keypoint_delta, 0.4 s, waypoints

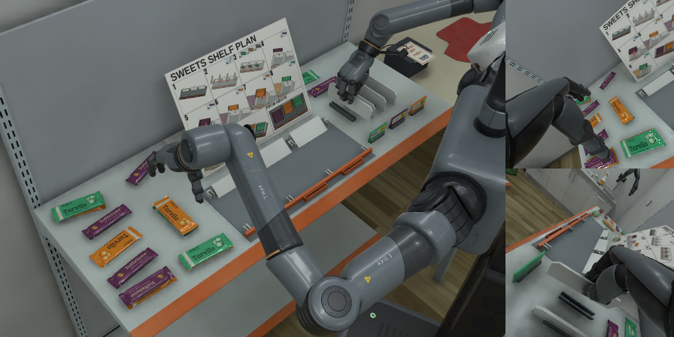R 323 1109 1340, -5 100 -3, -72 -6 -69, 0, tips 16 37 123, 24 51 125, 6 52 124, -13 40 63. L -120 942 847, 0 100 0, 66 0 -75, 96, tips 17 13 122, 29 -106 123, 6 -107 125, -18 -107 121. Base. Camera 1194, 2 73 69, 100 -3 0

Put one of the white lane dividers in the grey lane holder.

R443494409500500502500500502t504526489i499486494m500489495r500500496 L500500500 B500500500
